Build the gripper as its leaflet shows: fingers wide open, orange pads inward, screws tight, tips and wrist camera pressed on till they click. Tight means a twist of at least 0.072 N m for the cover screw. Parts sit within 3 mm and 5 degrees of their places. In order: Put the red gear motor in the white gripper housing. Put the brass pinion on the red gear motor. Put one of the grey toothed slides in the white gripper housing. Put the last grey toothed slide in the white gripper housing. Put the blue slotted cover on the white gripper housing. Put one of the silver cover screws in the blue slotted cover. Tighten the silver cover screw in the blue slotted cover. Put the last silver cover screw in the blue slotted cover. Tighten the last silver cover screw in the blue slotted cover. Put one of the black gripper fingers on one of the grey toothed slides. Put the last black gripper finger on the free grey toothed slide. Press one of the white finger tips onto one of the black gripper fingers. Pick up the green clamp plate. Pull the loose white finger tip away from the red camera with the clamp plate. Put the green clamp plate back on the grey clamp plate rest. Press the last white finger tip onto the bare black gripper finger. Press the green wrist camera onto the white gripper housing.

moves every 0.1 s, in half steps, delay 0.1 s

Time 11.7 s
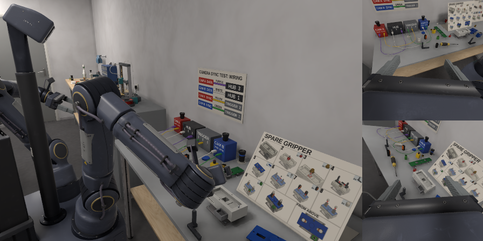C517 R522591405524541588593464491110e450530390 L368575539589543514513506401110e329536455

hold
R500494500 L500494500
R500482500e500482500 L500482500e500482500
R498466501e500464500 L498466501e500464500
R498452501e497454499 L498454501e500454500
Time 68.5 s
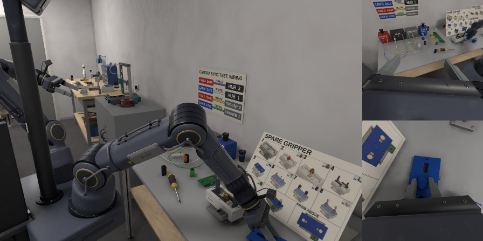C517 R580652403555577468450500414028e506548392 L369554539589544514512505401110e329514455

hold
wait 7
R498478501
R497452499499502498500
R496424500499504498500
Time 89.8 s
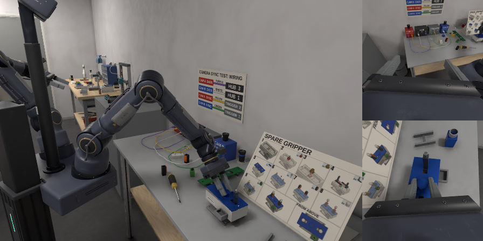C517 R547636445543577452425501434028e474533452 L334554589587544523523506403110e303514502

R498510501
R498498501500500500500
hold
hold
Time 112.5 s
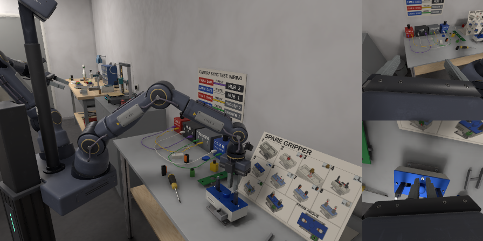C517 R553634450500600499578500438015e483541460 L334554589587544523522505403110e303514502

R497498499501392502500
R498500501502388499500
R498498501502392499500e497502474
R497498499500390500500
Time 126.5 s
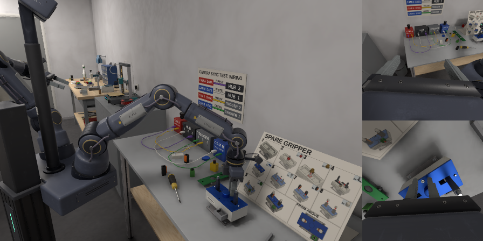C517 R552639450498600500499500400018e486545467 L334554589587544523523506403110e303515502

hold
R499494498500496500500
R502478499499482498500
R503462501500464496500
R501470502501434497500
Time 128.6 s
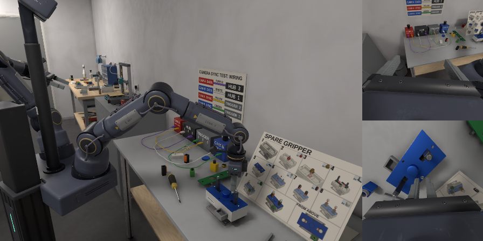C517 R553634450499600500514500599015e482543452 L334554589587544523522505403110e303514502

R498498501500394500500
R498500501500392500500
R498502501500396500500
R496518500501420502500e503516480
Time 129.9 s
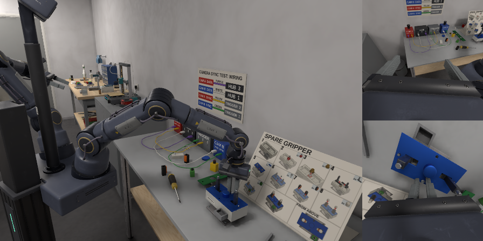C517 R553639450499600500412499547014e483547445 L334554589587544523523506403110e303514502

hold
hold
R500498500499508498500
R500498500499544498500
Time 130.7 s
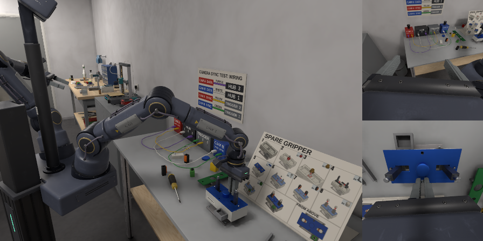C517 R553639450499600500453500589008e483546448 L334554589587543523523506403110e303514502

R498498501497604499500
R498498501497606499500
R498498501500606500500e501498515
R498498501500604500500
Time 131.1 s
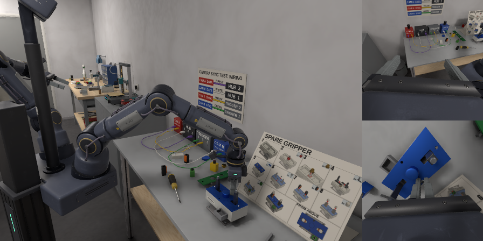C517 R553639450499600499528501596008e484545452 L334554589587544523523506403110e303514502

R498498501500606500500
R499498503499606498500
R499498503499604498500
R499498503499606498500
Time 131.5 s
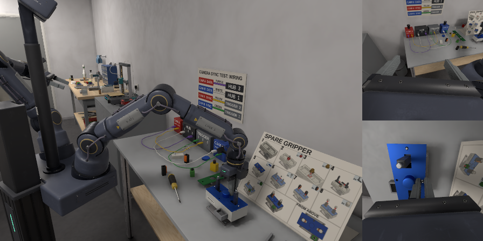C517 R553640450499600500587501549008e484544456 L334554589587543523523506403110e303515502

R501498502500604500500
R501498502500606500500e503500514
R501498502499604498500
R501498502499602498500
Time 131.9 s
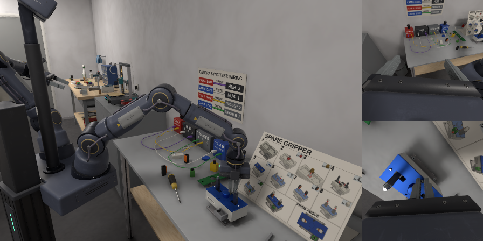C517 R553640450499600500597501475008e485544460 L334554589587543523523506403110e303515502

R501498504499604498500
R501498504499604498500
R503498501499606498500
R503498501499604498500
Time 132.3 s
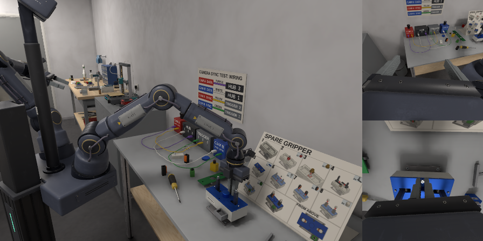C517 R552640450499600500553500415008e485544464 L334554589587543523523506403110e303514502

R503498501499598498500
R503498501499564498500
hold
hold
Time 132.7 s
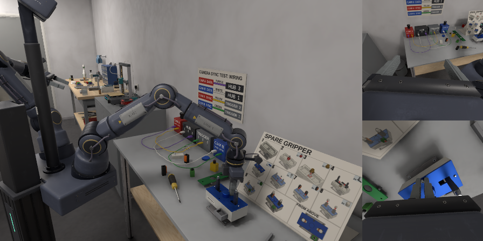C517 R552640450499600500499500400008e486545468 L334554589587543523523506403110e303514502

R503498501499500498500
hold
hold
R498498501500500500500
hold
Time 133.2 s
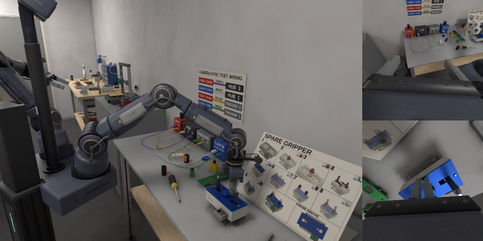C517 R552640450499600500498500400008e486545469 L334554589587543523523506403110e303514502

hold
hold
R500498500500498500514
R500498500500500500507
hold
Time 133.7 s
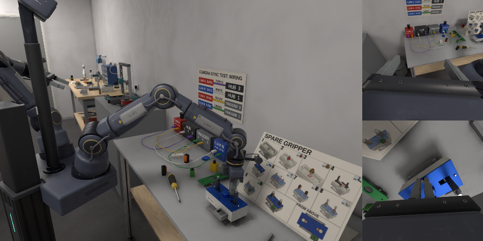C517 R552640450498600500498500400008e486545469 L334554589587543523523506403110e303514502

hold
hold
hold
R497498499500498500500
R498482501499486498500
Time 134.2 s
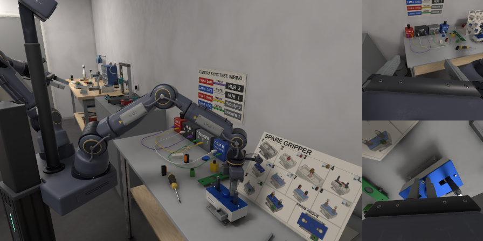C517 R553640450499600500498500400015e486545469 L334554589587544523523506403110e303514502

R500464500499468498500
R501466502502440499500
R500482500500412500500
R497496499500396500500
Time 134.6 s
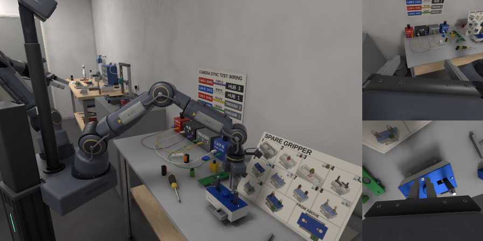C517 R553635450499600500521500402015e485542468 L334554589587543523523505403110e303514502

R497498499500390500500
R498500501501390502500
R498498501501392502500
R498498501502392499500
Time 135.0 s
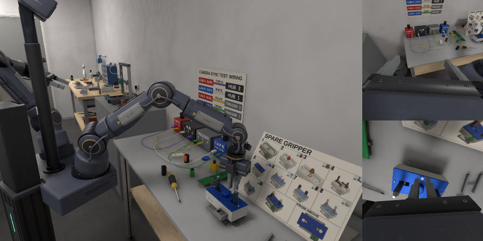C517 R553634450499600499583500445015e484542464 L334554589587543523522506403110e303514502

R497496499502392499500
R497498499500390500500
R498498501500390500500
R498498501501392502500e497504474
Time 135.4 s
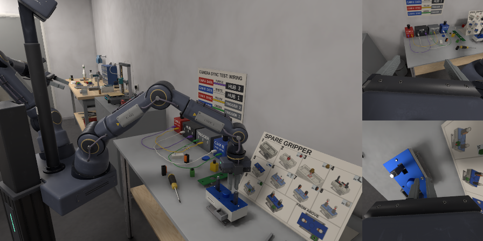C517 R553634450500600499598500521015e483542460 L334554589587543523522506403110e303514502

R498498501501390502500
R497500499500390500500
R498498501502394499500
R498498501500392500500
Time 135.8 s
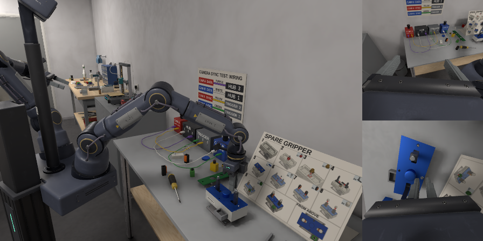C517 R553634450499600499553501585015e483542455 L334554589587544523522506403110e303514502

R498498501500392500500
R498500501501392502500
R497498499501392502500
R497498499500390500500
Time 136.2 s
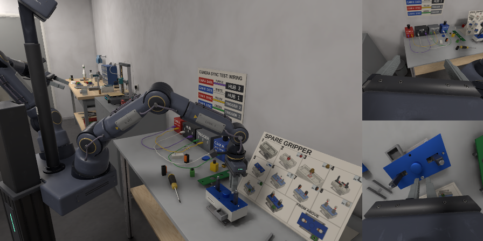C517 R553634450499600500478500598015e482543451 L334554589587543523522506403110e303514502

R497498499502394499500
R498514501502412499500
R498534501500442500500
R499530503500470500500
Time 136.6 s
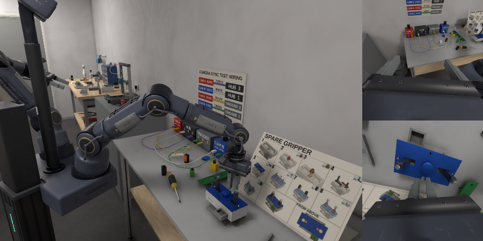C517 R553635450499600500418500558015e482544448 L334554589587543523522506403110e303514502

R498512501500490500500
hold
hold
R497498499500502500485
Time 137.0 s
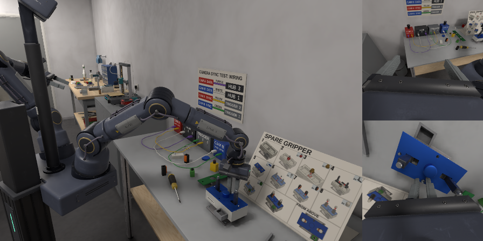C517 R553640450499600500411499546015e483546447 L334554589587544523523506403110e303514502

hold
hold
hold
R500498500
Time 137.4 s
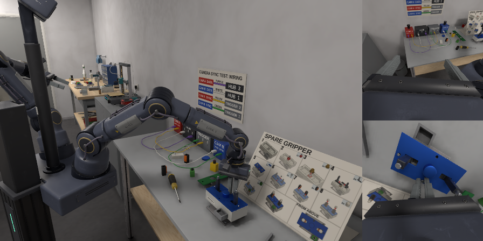C517 R553640450499600500411499546008e483546447 L334554589587543523523506403110e303514502

hold
R500498500499502498500
R500498500499534498500
R500498500499576498500e500496506
R500498500500600500500
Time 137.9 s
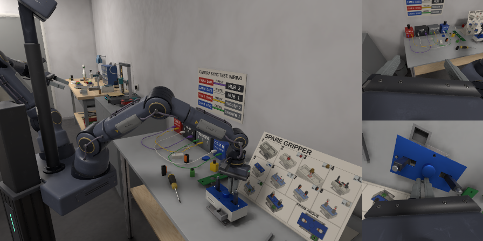C517 R553640450499600500421500561008e483546447 L334554589587543523523506403110e303514502

R500498500500604500500
R500498500498604501500
R500498500498606501500
R498498501499608498500
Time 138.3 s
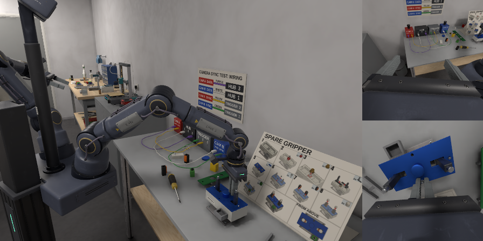C517 R553640450499600500485500599008e484545451 L334554589587543523523506403110e303514502

R498498501499606498500
R498498501499608498500
R499498503500604500500
R499498503500608500500
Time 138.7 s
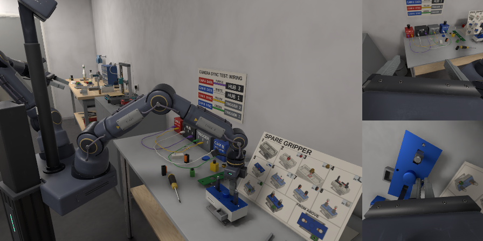C517 R553640450500600500559501581008e484544455 L334554589587544523523506403110e303514502

R499498503500604500500
R499498503500606500500e503500514
R501498502499606498500
R501498502499606498500
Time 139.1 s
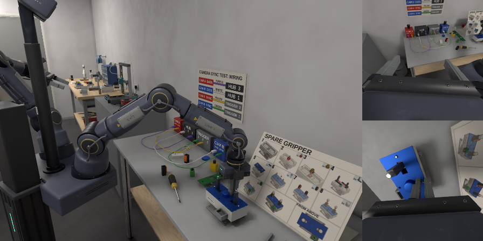C517 R553640450499600500599501516008e485544459 L334554589587543523522506403110e303514502

R501498502499604498500
R501498504499604498500
R501498504499608498500
R501498504499606498500
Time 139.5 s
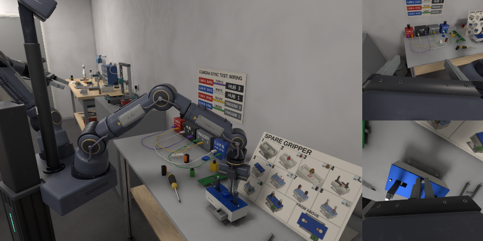C517 R553640450499600500583501444008e485544464 L334554589587543523523506403110e303514502

R503498501499606498500
R503498501499606498500
R503498501499602498500
R503498501499570498500
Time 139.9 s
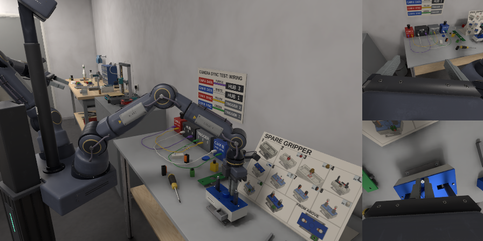C517 R552640450499600500519500402008e486545469 L334554589587543523523506403110e303514502

R503498501499530498500
R503498501499506498500
hold
R498498501500500500500
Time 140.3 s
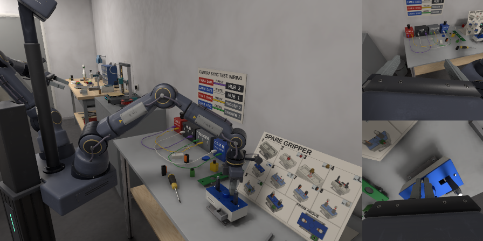C517 R552640450499600500496500400008e486545471 L334554589587543523523506403110e303514502

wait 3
R500498500500498500514
R500498500500500500507
hold
hold
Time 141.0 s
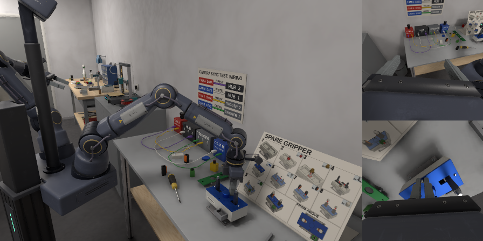C517 R553640450499600500496500400011e487545471 L334554589587543523523505403110e303514502

hold
R497486499500488500500
R500466500499474498500
R501464502501446497500
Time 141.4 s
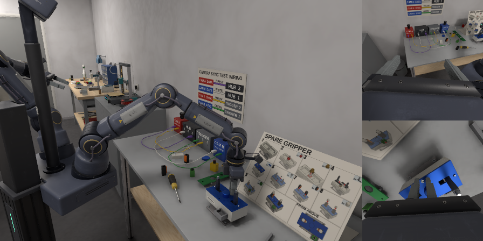C517 R553638450499600500502500400015e486545471 L335554589587544523523506403110e303514502

R498480501502416499500
R497496499501398502500
R499498498500394500500
R498498501500390500500
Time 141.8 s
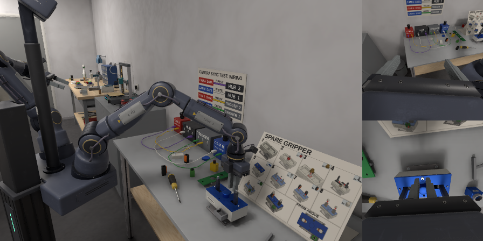C517 R553635450499600500559500419015e485542467 L334554589587543523522506403110e303514502

R498498501500390500500
R498498501500392500500
R497498499502390499500
R497498499501392502500
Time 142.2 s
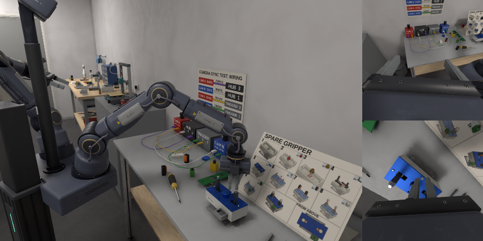C517 R553634450500600499599500486015e484542464 L334554589587544523522505403110e303514502

R497498499501390502500
R498498501500390500500
R498498501502390499500
R498498501500390500500
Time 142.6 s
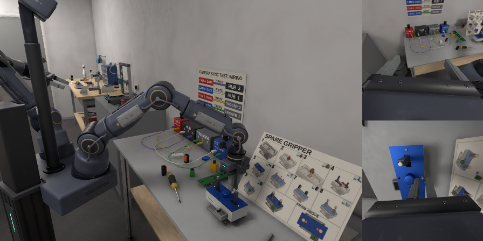C517 R553634450500600500579501561015e483542459 L334554589587544523522505403110e303514502

R497498499500390500500e497504474
R498498501500390500500
R497498499501390502500
R498498501501392502500
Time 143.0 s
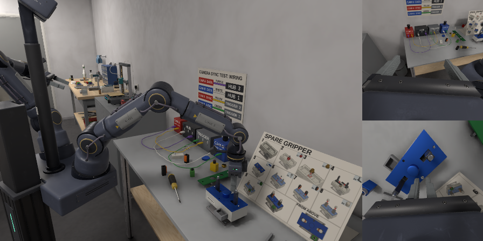C517 R553634450500600499511501599015e482542454 L334554589587544523522506403110e303515502

R498498501500390500500
R498498501502392499500
R498498501502390499500
R498510501500408500500
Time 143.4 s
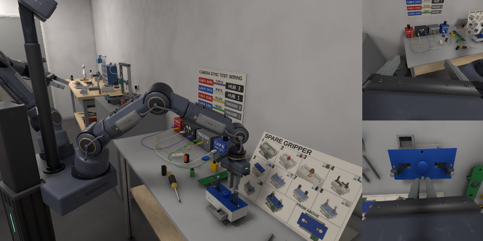C517 R553634450499600500437500578015e482543451 L334554589587544523522506403110e303515502

R498528501500434500500
R498528501500466500500
R497514499500486500500
hold
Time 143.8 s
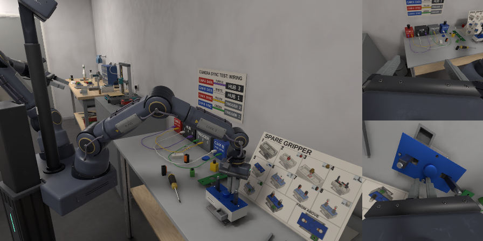C517 R553639450499600500411500546015e483546448 L335554589587544523522506403110e303515502

hold
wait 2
R498500501
R498502501
R498502501
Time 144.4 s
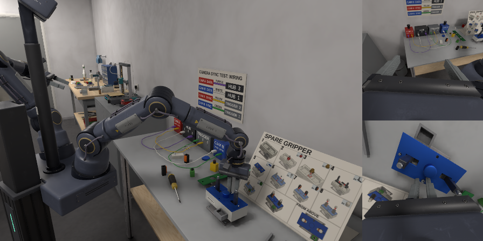C517 R553639450499600500411499546015e483546448 L334554589587544523523506403110e303515502

R498502501
R498502501
hold
R498498501
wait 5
R498498501500500500485
hold
hold
hold
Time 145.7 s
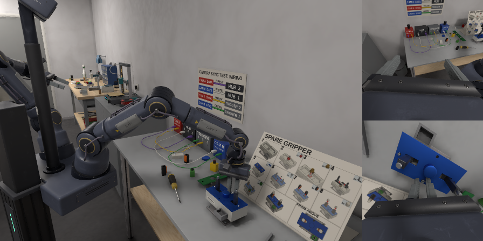C517 R553640450499600500411499546015e483546448 L334554589587544523523506403110e303515502

hold
hold
R500498500499506498500
R500498500499540498500
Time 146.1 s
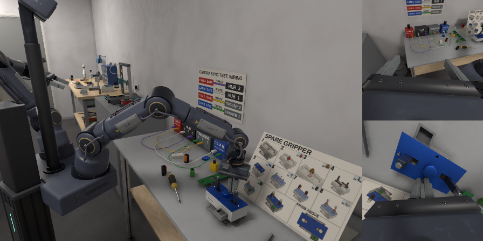C517 R553640450499600500411499546008e483546448 L334554589587543523523506403110e303515502

R500498500500580500500
R500498500500600500500
R500498500499604498500
R500498500497606499500
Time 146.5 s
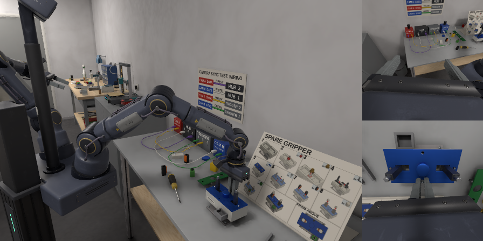C517 R553640450499600500451500587008e484545451 L334554589587543523523506403110e303515502

R498498501498606501500
R498498501500606500500
R498498501499604498500
R498498501499606498500
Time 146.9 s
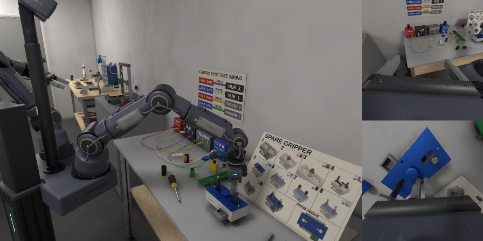C517 R553640450499600500525501597008e484545455 L334554589587544523523506403110e303515502

R499498503500608500500
R499498503500608500500
R499498503500608500500
R499498503499606498500e501498515
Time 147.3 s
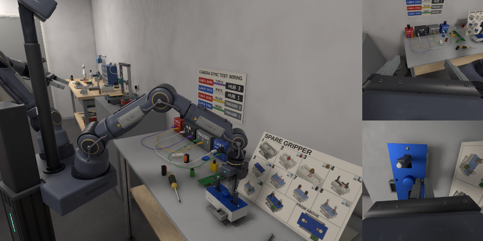C517 R553640450499600500586501551008e485544460 L334554589587543523523506403110e303515502

R499498503499606498500
R501498504500606500500
R501498504500608500500
R501498504499606498500
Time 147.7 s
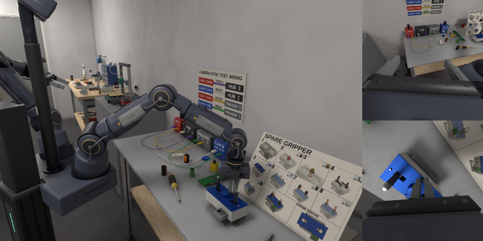C517 R553640450499600500597501476008e485544464 L334554589587543523523506403110e303515502

R501498504499608498500
R501498504499608498500
R503498503499606498500
R503498501499606498500
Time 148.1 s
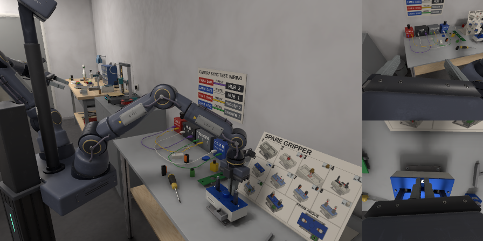C517 R552640450499600500552501415008e486545469 L334554589587543523523506403110e303515502

R503498501499602498500
R503498501499568498500
R503498501499528498500
R503498501499506498500
